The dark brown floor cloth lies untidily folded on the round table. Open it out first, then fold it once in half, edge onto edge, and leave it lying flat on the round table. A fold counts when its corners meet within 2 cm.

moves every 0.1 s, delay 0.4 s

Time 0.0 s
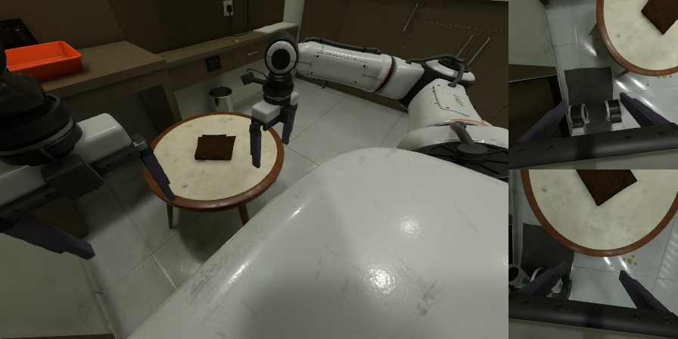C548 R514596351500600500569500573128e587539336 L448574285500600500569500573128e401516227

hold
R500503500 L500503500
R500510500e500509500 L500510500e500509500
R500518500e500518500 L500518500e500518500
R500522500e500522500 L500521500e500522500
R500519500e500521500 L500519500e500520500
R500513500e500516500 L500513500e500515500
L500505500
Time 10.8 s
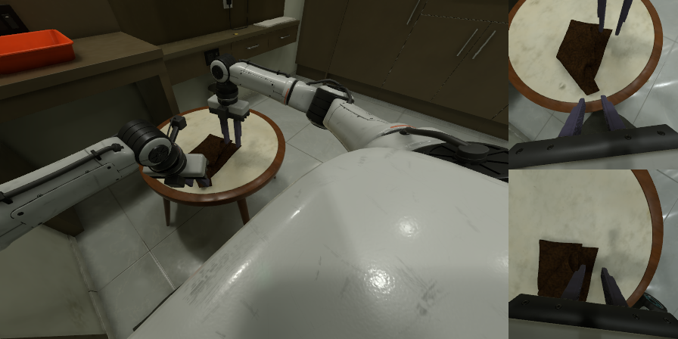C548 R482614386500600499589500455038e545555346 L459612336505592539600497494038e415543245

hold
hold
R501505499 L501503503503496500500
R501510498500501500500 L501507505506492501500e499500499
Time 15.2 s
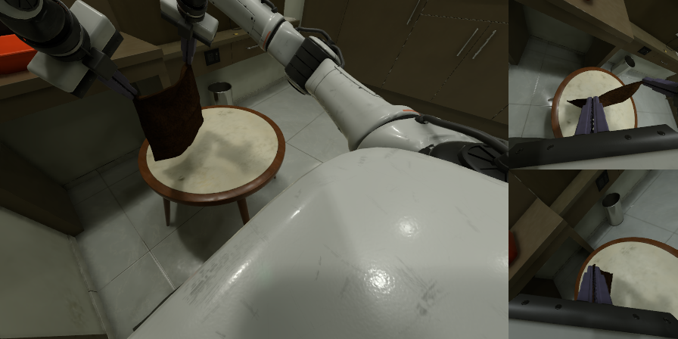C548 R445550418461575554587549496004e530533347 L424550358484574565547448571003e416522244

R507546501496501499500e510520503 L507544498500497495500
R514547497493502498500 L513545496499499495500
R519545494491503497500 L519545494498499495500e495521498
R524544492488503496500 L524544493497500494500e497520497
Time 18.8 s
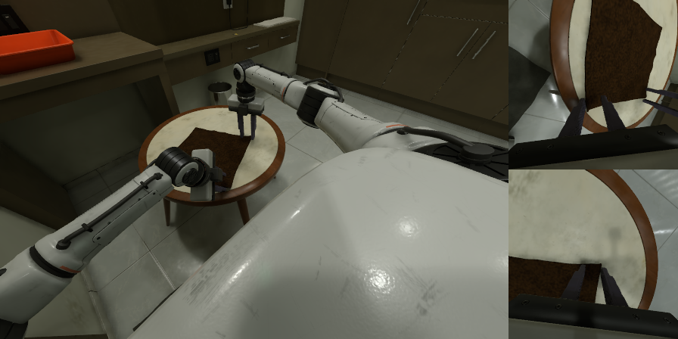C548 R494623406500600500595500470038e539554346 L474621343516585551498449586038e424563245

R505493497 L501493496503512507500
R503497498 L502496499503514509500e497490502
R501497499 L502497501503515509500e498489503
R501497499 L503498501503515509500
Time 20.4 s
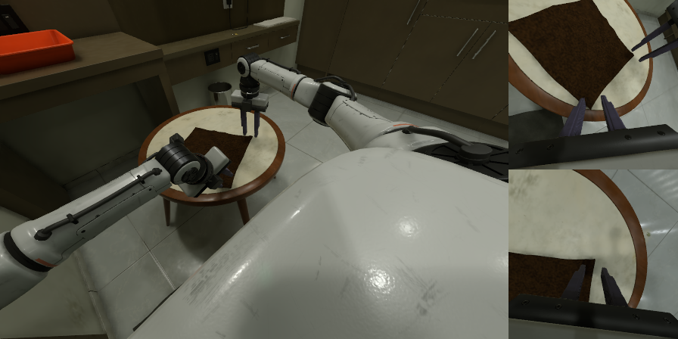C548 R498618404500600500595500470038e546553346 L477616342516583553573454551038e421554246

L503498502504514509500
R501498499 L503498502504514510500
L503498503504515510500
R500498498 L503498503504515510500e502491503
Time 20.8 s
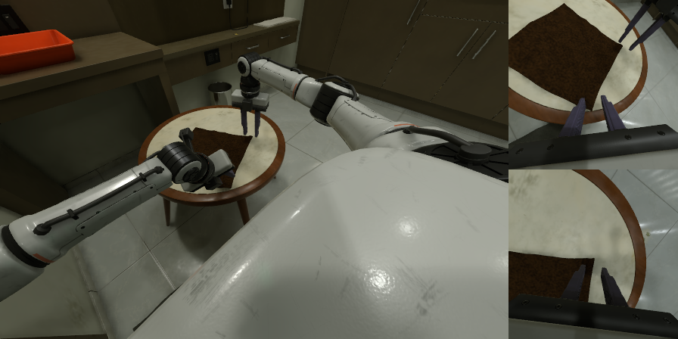C548 R498618404500600500595500470038e547553346 L478616343517583553588463529038e421552247

R500498498 L502499502503515509500
R501498499 L503498502503515509500
R501499499 L503499503504514510500
R501499498 L503499503504513510500
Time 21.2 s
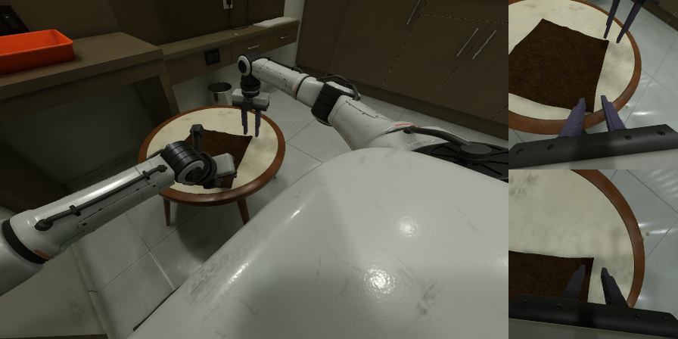C548 R499617403500600500595500470038e548553346 L479615344517582555597475506038e422549248

R500498498 L502498502503513508500
R500498499 L502498502503510506500
L501499501502506504500
L501500500501504503500
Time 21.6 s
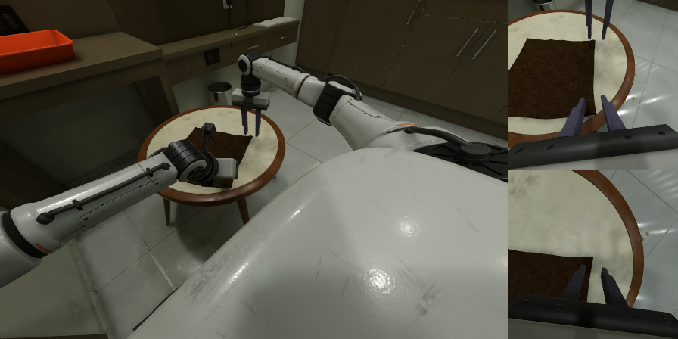C548 R499616402500600500595500470038e548553346 L481614345517581555598490484038e423546249

L500500500
hold
hold
R497511501500499500500 L501511504502498499500
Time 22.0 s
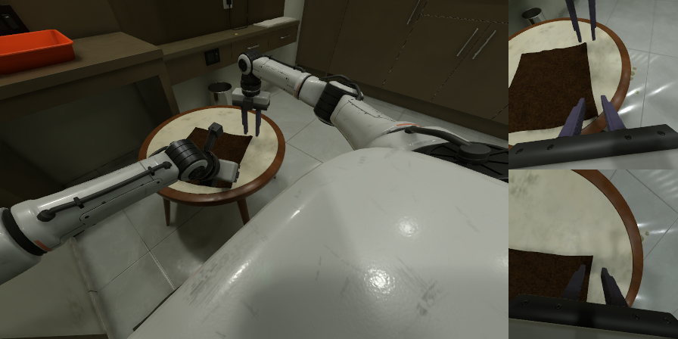C548 R499616402500600500595500470038e549552346 L481614346518581556596499471038e424545250

R495521502500497500500 L502522506503497499500
R496524502 L502525504502498499500e506513501
R498519501 L501519502
R500512500 L500511501
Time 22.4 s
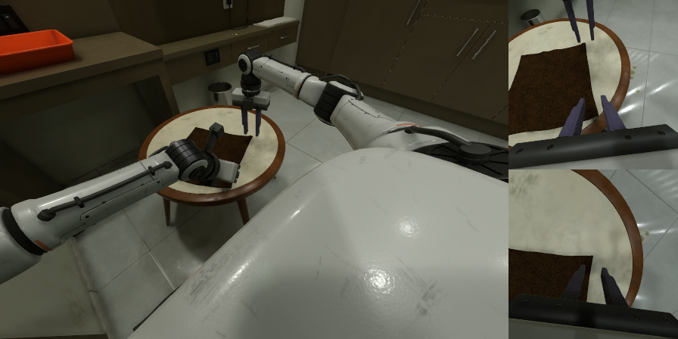C548 R499616402500600500595500470038e549552346 L481614346517581557595500470038e424545250

R500504500 L500504500
hold
hold
R499502501500500500462 L498501500500499500462
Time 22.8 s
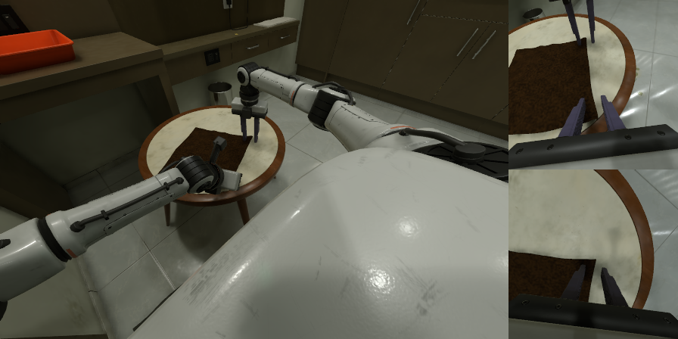C548 R497625403500600500596500473038e546556346 L482623348517579559596500473038e426550250

R497502501 L496501501
R494502501 L494501502
R492502502 L492501502
R493502502 L493501502
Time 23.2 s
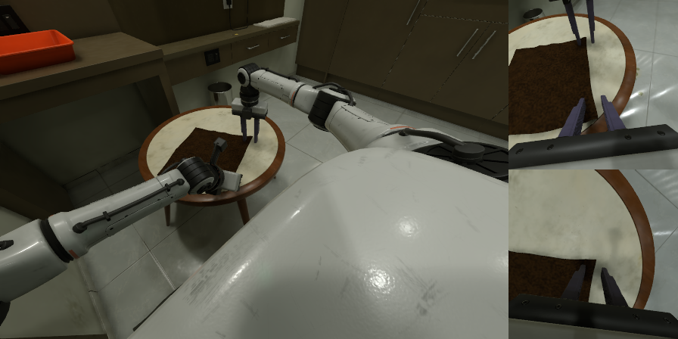C548 R497625403500600500596500473038e546556346 L482623348517579559596500473038e426551250

R494502502 L492501502
R495502501
hold
R499502500
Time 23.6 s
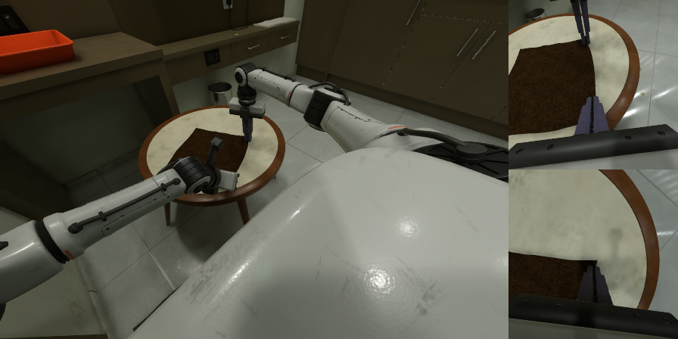C548 R495625404500600500596500473004e543556346 L479623349516579560596500473004e425551250

hold
R499500500 L499499501
R495490501501500500500 L495489501
R490477502502500501500 L491477502
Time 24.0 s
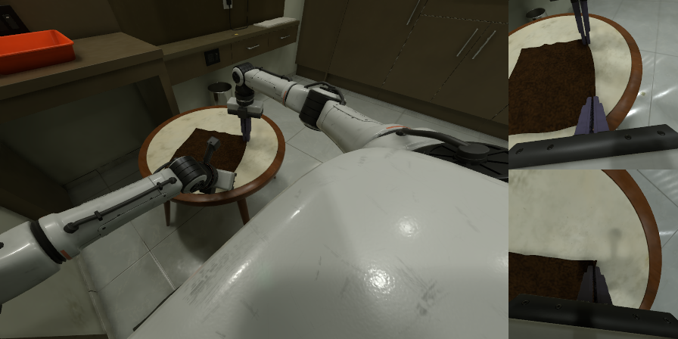C548 R493625404500600500596500473004e540555346 L478623349517579559596500473004e425551250

R485466503503500502500e497483504 L486467503500500501500
R481463504505500502500e495483504 L481464504499499502500
R474463505507499503500 L475463505499498502500
R469465506509499504500 L471466506500498502500e490478495
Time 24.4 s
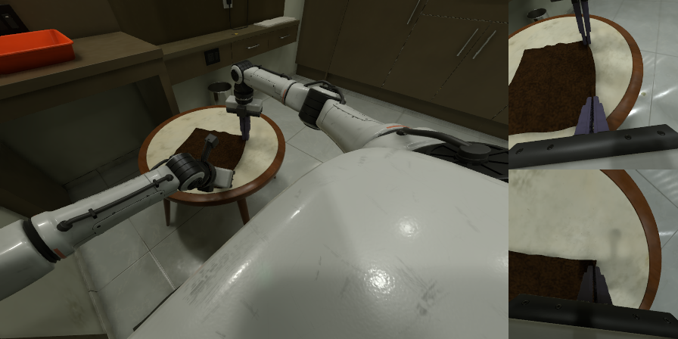C548 R492622404500600501596500473004e540555346 L476620349516579559596500474004e424550249

R465472508512499505500 L465474507500497504500
R461482508514498506500 L462483508499496504500
R460494508515497507500 L462496508499496504500
R461504508516497507500 L463506507500496505500
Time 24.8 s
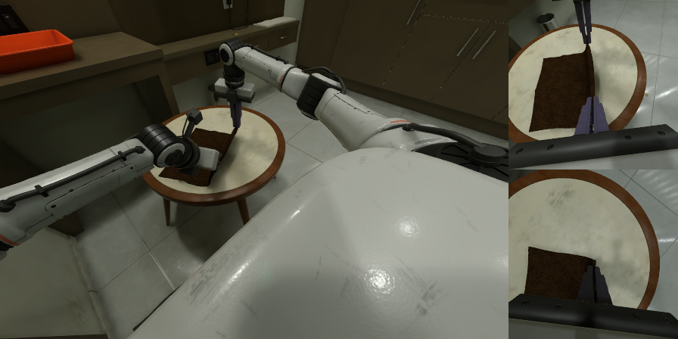C548 R482606406496599510596506474004e538549347 L467605351513580559597502475004e420541248

R464514508516496506500 L465516507500496505500
R467520507515496505500 L467522507500496505500
R471523506513496505500 L472526506500497504500e504511503
R474523505511497504500 L476525505500497503500e504510501
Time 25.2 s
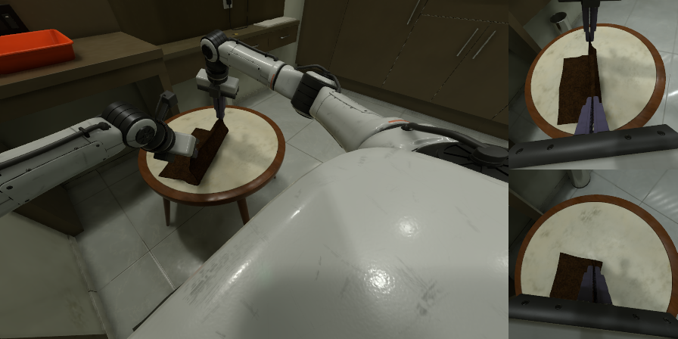C548 R466600410487595530596519480004e535548347 L451599355505581559598508480004e417536247

R480521504509498502500 L481523503500498503500
R486517503506498501500 L486519502
R493509502503499501500 L493511501
R498503501 L497503501
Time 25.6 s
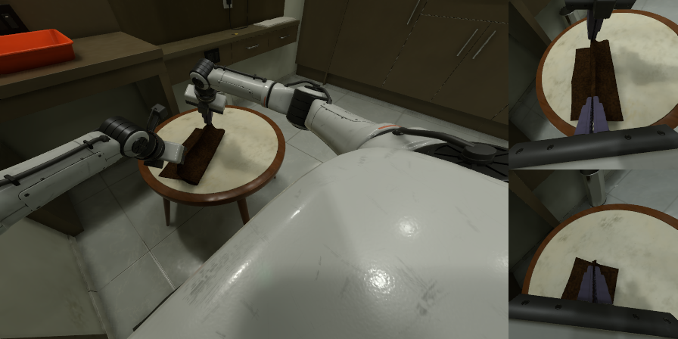C548 R452609413479585548595529490004e532554345 L437609358498581559598514485004e418541247

hold
hold
hold
hold
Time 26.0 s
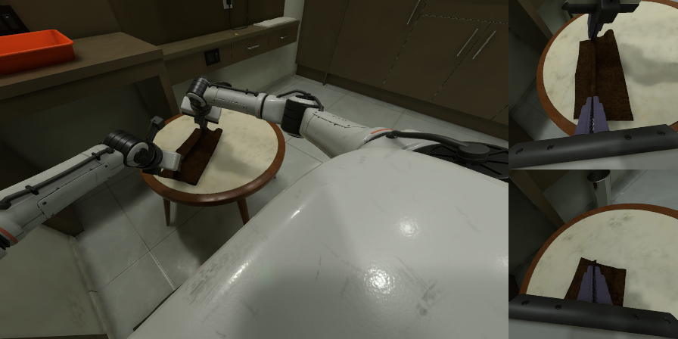C548 R446615414477581553595531494004e529559343 L432616358495581559598516486003e419546247

R494502501 L493502501
R489504503 L485505503
R486506503 L482506504
R487506503500501500500 L483505504
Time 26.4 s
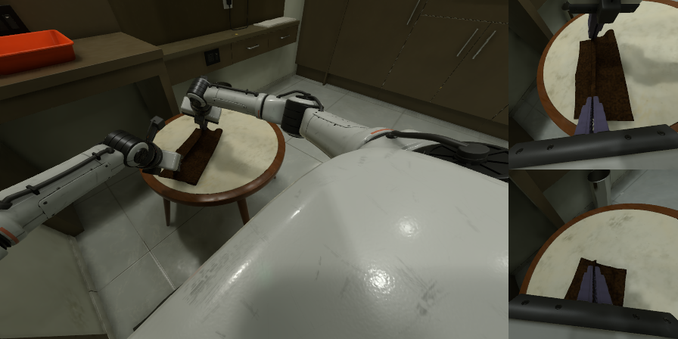C548 R446615414477581553595531494004e529559343 L432616359495581559598516486003e419546247

R488507503 L486507503
R492508502 L489509502
R496505501 L494505502
L498501501
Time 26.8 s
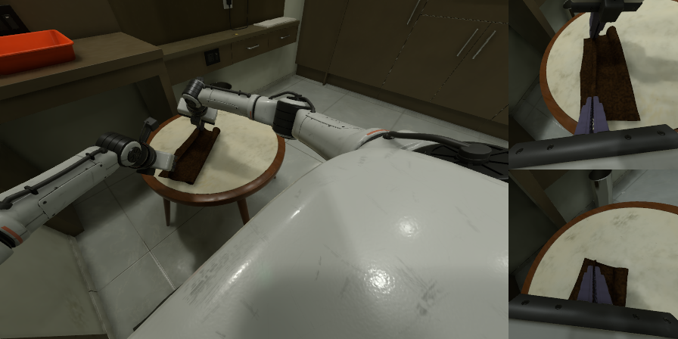C548 R442617415477582553595531494004e523559342 L426618360495581559598516486003e420548247

hold
hold
R500500500501500500534 L500500500500500500535
hold
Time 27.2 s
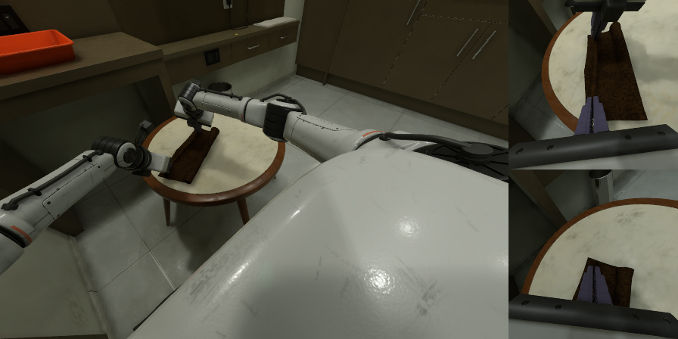C548 R439619416477582553595531493004e518559339 L423620361495581559598516486003e422550248

hold
hold
hold
hold
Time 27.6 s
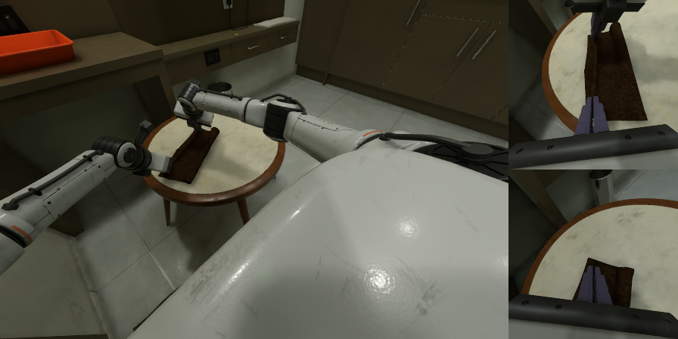C548 R439619415477581554595531493004e518559340 L423620361495581559598516486003e422550248

R499499500 L500498500
R495492502 L495491501
R491482503 L491482502
R495472502 L495473500
